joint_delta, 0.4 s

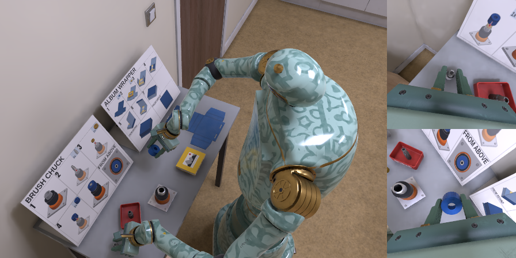R joints 53 37 -77 109 51 -82 -131, 487 -120 944, 54 15 -83, 66 -69 30, 43. L joints 39 31 -59 74 23 -50 -110, 597 243 849, 70 1 -71, 2 -100 1, 23. Torso joints 430. Base. Camera 298 652 2137, 2 -60 -80, -100 -4 1

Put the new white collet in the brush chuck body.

R500500500501500500500491 L505508498518521484494477 B500500500
